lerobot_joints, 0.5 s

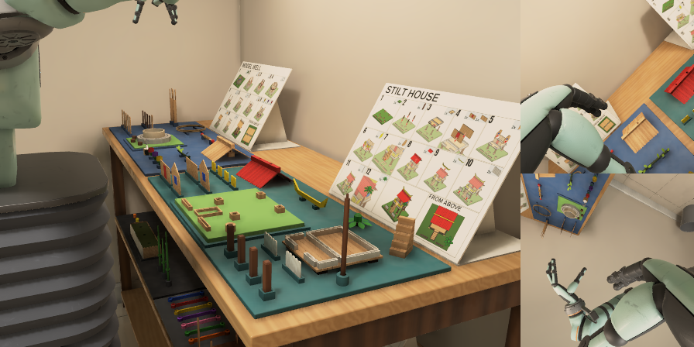R joints 100 51 -74 122 -34 4 -12, 353 131 488, 26 86 43, -44 50 -74, 81, tips 13 -10 103, 18 89 104, 3 90 105. L joints -12 98 47 115 124 -98 58, 375 417 410, 0 0 -100, -100 0 0, 81, tips 13 10 103, 18 -89 104, 3 -90 105. Torso joints 306. Base. Camera 77 -902 388, 40 87 -28, 91 -41 0
{"right_j1.pos": 99.8, "right_j2.pos": 51.4, "right_j3.pos": -73.8, "right_j4.pos": 121.7, "right_j5.pos": -34.0, "right_j6.pos": 3.8, "right_j7.pos": -12.5, "right_grip.pos": 100, "right_thumb_x.pos": 12.7, "right_thumb_y.pos": -10.4, "right_thumb_z.pos": 103.3, "right_index_x.pos": 17.8, "right_index_y.pos": 89.2, "right_index_z.pos": 104.2, "right_middle_x.pos": 3.4, "right_middle_y.pos": 89.7, "right_middle_z.pos": 105.2, "left_j1.pos": -11.9, "left_j2.pos": 97.8, "left_j3.pos": 46.7, "left_j4.pos": 115.2, "left_j5.pos": 124.3, "left_j6.pos": -98.1, "left_j7.pos": 58.2, "left_grip.pos": 100, "left_thumb_x.pos": 12.7, "left_thumb_y.pos": 10.3, "left_thumb_z.pos": 103.3, "left_index_x.pos": 17.8, "left_index_y.pos": -89.0, "left_index_z.pos": 104.3, "left_middle_x.pos": 3.4, "left_middle_y.pos": -89.5, "left_middle_z.pos": 105.3, "t1.pos": 305.8, "forward.pos": 0.0, "left.pos": 0.0, "turn_left.pos": 0.0}

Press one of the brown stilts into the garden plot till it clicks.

{"right_j1.pos": 78.5, "right_j2.pos": 54.1, "right_j3.pos": -63.1, "right_j4.pos": 127.8, "right_j5.pos": 17.7, "right_j6.pos": -49.2, "right_j7.pos": 42.6, "right_grip.pos": 100, "right_thumb_x.pos": 12.6, "right_thumb_y.pos": -10.2, "right_thumb_z.pos": 103.3, "right_index_x.pos": 17.8, "right_index_y.pos": 89.0, "right_index_z.pos": 104.3, "right_middle_x.pos": 3.4, "right_middle_y.pos": 89.4, "right_middle_z.pos": 105.3, "left_j1.pos": -11.9, "left_j2.pos": 97.7, "left_j3.pos": 46.9, "left_j4.pos": 115.2, "left_j5.pos": 124.4, "left_j6.pos": -98.3, "left_j7.pos": 58.3, "left_grip.pos": 100, "left_thumb_x.pos": 12.7, "left_thumb_y.pos": 10.3, "left_thumb_z.pos": 103.3, "left_index_x.pos": 17.8, "left_index_y.pos": -89.0, "left_index_z.pos": 104.3, "left_middle_x.pos": 3.4, "left_middle_y.pos": -89.5, "left_middle_z.pos": 105.3, "t1.pos": 305.3, "forward.pos": 0.0, "left.pos": 0.1, "turn_left.pos": 0.0}
